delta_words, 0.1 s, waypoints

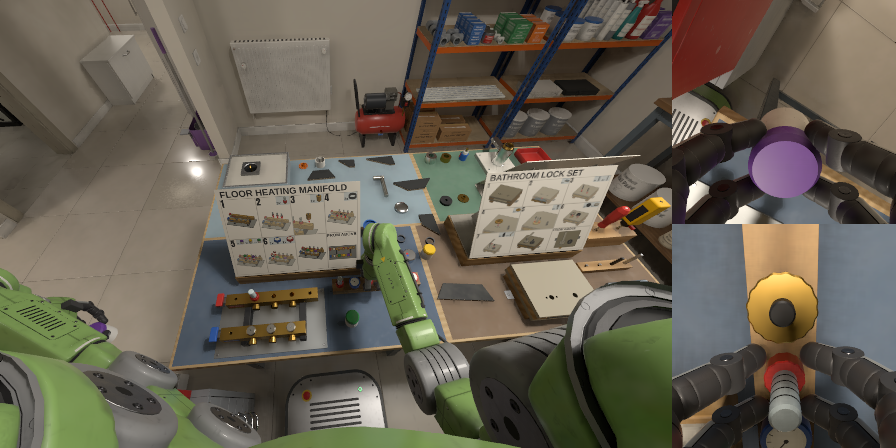R 113 787 335, 0 100 -1, 9 -1 -100, 19, tips 18 -18 147, 18 18 147, -18 18 147, -18 -18 147. L -580 642 138, 0 100 0, -60 0 80, 21, tips 18 19 145, 18 -18 145, -18 -17 145, -18 18 145. Base. Head -6 54. Camera 842, 0 81 58, 100 0 0

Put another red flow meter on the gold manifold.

R down 6 tipaway 0 open 1t500501500i500500500m500501500r500500500 L right 0 tipaway 0 close 16t499484493i507525488m508523489r507474488 B500500500 E503499
